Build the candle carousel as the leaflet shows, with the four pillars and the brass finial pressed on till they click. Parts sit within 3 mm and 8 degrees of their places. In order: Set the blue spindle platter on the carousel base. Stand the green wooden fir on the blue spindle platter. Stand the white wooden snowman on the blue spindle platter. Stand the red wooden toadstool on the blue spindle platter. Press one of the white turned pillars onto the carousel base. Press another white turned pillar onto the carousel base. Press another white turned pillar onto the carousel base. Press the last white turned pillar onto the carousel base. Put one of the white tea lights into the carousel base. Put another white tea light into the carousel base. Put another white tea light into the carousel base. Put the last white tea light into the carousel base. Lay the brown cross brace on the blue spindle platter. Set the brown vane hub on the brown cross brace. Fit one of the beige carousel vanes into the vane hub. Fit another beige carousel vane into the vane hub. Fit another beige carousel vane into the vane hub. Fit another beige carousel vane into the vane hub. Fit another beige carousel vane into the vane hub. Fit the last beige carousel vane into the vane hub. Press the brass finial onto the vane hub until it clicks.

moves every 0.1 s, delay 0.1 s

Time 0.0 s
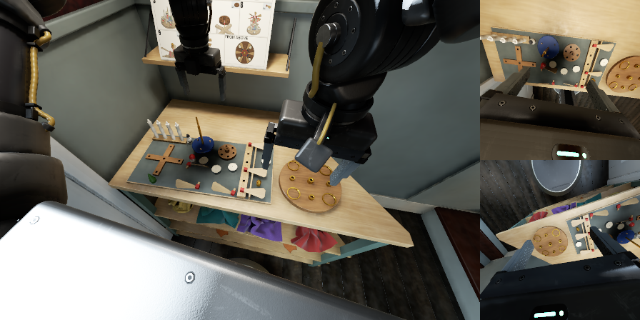C552 R526565292500600500404500528110e588491289 L471576370500600500596500472110e421502335 E516553

hold
R500498500 L500498500
R500493500e500493500 L500493500e500493500
R500486500e500486500 L500486500e500486500
R500480499e500480500 L500479499e500480500
R500475499e500477498 L500475499e500477499
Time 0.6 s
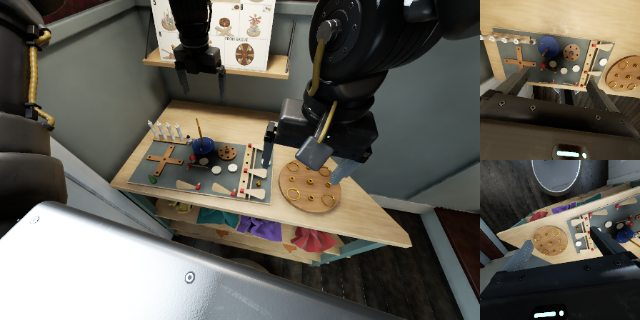C552 R526565292500600500404500528110e588489288 L471576370500600500596500472110e421501334 E516553

R500473499e500475498 L500474500e501476499
R500474500e500476499 L500475500e501476499
R500478500e500478500 L500477500e500478500
R500478500e500478500 L500477500e500478500
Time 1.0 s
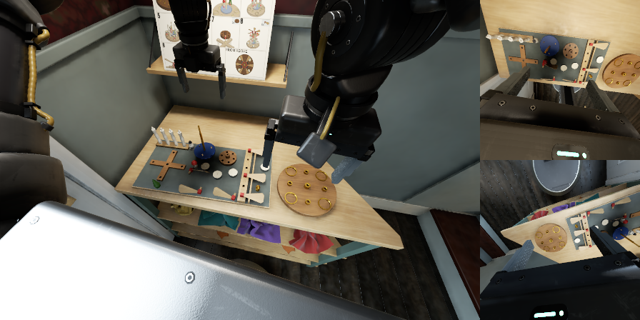C552 R526563292500600500404500528110e588489288 L471574370500600500596500472110e422500334 E516553

R500479500e500478500 L500479500e500479500
R500478500e500478500 L500478499e500478500
R500478500e500478500 L500478499e500478500
R500479499e500479501 L500479500e500479500
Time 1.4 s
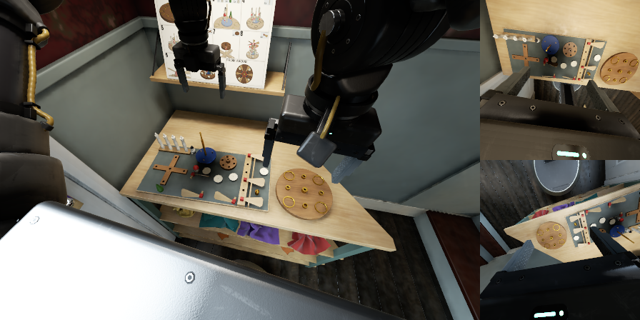C552 R526563292500600500404500528110e588490288 L471574370500600500596500472110e422501334 E516553

R500479500e500479501 L500479500e500479500
R500479500e500479500 L500479500e500478500
R500479500e500479500 L500479500e500479500
R500481499e500480501 L500481500e500480501
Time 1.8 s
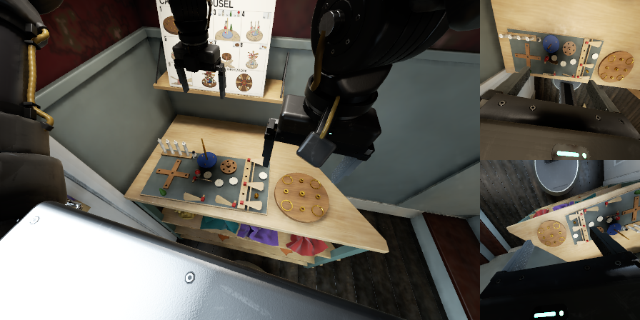C552 R526563292500600500404500528110e588489288 L471574370500600500596500473110e421500334 E516553

R500486499e500483504 L501485500e499483502
R500492500e500490503 L500492500e499490502
L500498500
hold
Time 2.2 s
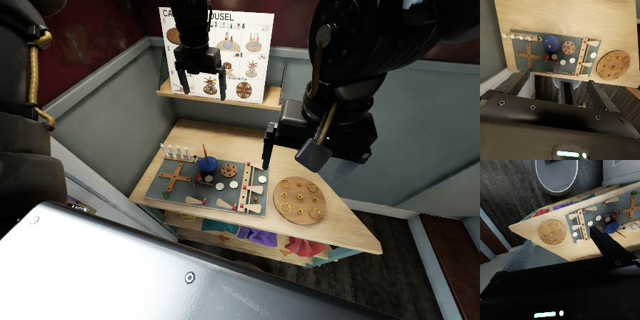C552 R526565292500600500404500528110e588491289 L471576370500600500596500472110e421503335 E516553

hold
hold
hold
R509506501500504500500e509499496
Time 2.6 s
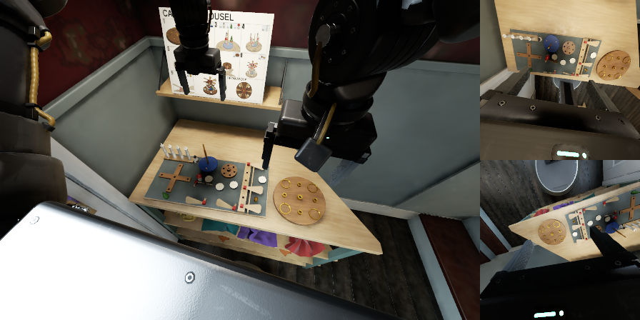C552 R526565292500600500404500528110e588491289 L471576370500600500596500472110e421503335 E516553

R520512504500510500500e518498491
R534520508500516500500e529496485
R543525510500520500500e534497481
R548528510500523500500e538506485
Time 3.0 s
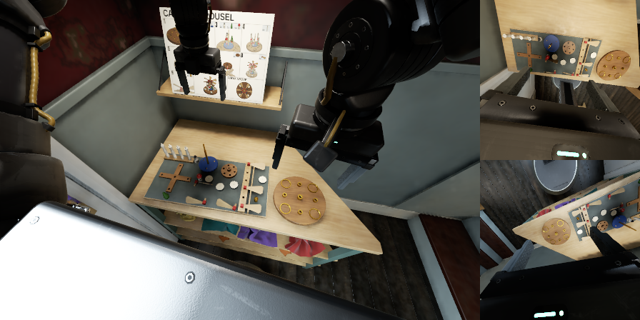C552 R535571294500600500409500542110e598490284 L471576370500600500596500472110e422503335 E516553

R549528509500524500500e540517490
R549527508500524500500e540522492
R549529507500525500500e537517486
R549531504501526500500e536517484
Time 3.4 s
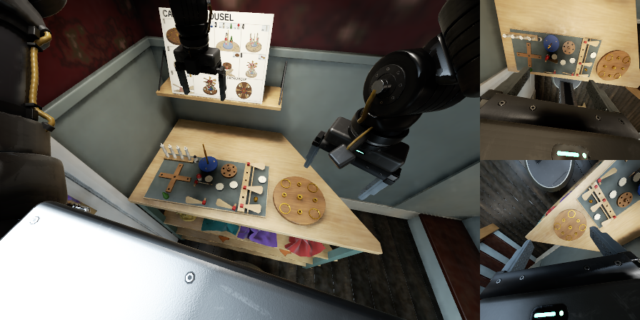C552 R552581298500600499426500567110e610496281 L471576370500600500596500472110e421503335 E516553

R548532500501526499500e536522485
R547532495500526499500e536527485
R546531491500525499500e535528482
R536524491500520500500e529522482
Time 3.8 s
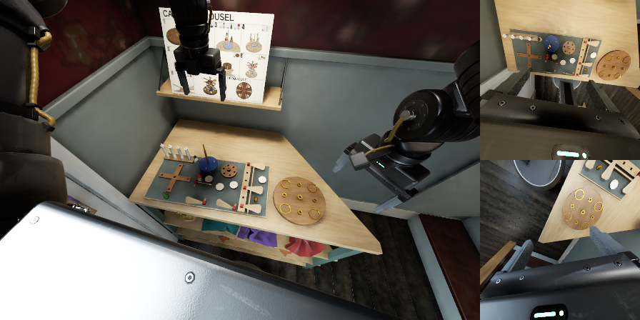C552 R574596298500600499459500591110e628507273 L471576370500600500596500472110e421503335 E516553

R525517492500515500500
R516511493500511499500
R514511493500510499500
R522517489500514500500
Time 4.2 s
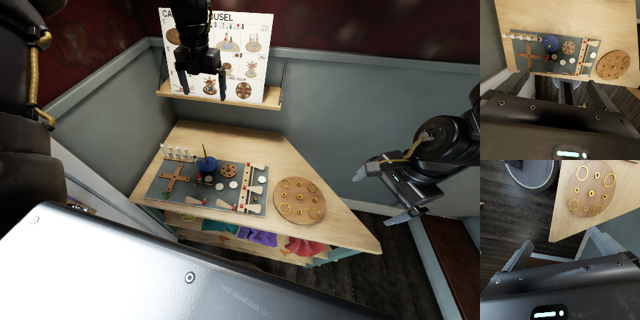C552 R584603295500600500479500598110e635513268 L471576370500600500596500472110e421503335 E516553

R532525483500520500500
R538530475501525500500
R538532470501527500500e526526463
R536531466500526500500e524526459
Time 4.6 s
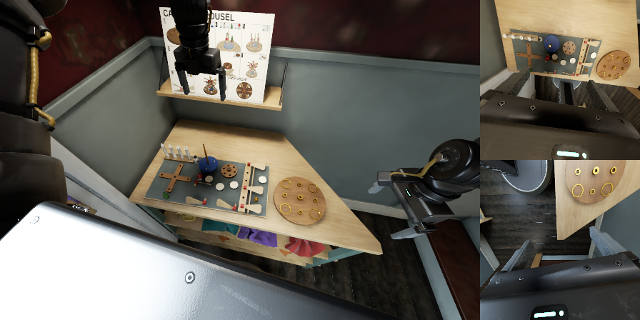C552 R597614287500600500508500600110e647524255 L471576370500600500596500472110e421503334 E516553

R532528465500525499500
R528527462500524499500
R526528459500524500500
R528530456500524500500
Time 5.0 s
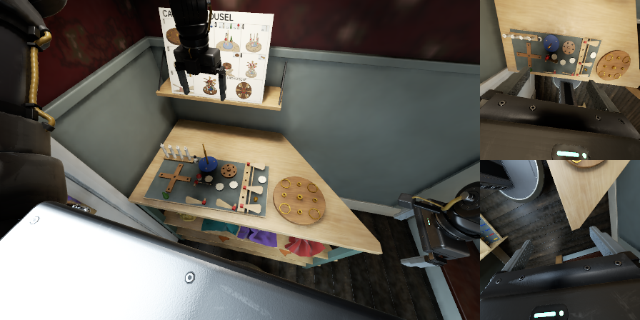C552 R609624274500600500539500592110e653532241 L471576370500600500596500472110e421503335 E516553

R528529457500522500500
R523524464500519499500
R517516473500514499500
R510509484500509499500
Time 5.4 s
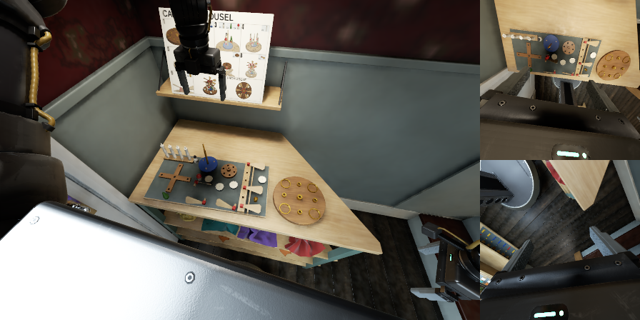C552 R620637257500600500567500574110e657546214 L471576370500600500596500472110e421503335 E516553

R505505492500505500500
hold
R501501499
hold
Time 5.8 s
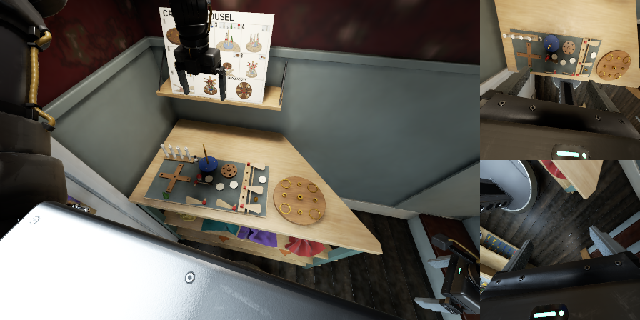C552 R623638253500600500572500569110e658548209 L471576370500600500596500472110e421503335 E516553

hold
hold
hold
L501503501500501500500
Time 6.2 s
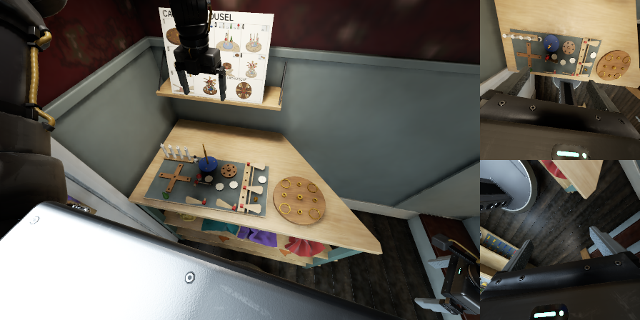C552 R622639253500600500572500569110e657548209 L471576370500600500596500472110e421503335 E516553

L505507501501503500500
L509513501501506499500
L513518501501508499500
L517524502501510498500
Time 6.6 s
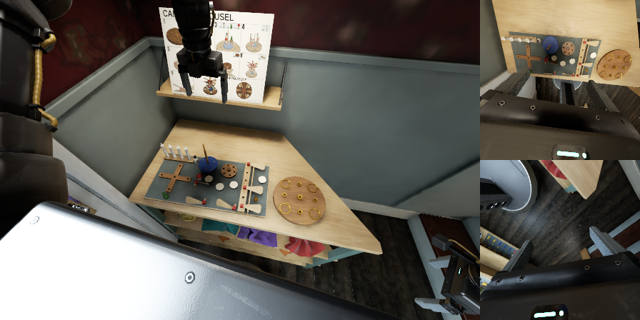C552 R622639253500600500572500569110e657548209 L473580370501600501594500467110e423505337 E516553

L522529501502513497500e508522512
L526534500503515496500e508526513
L530538498503516496500e510530514
L535542494503517494500e511534514
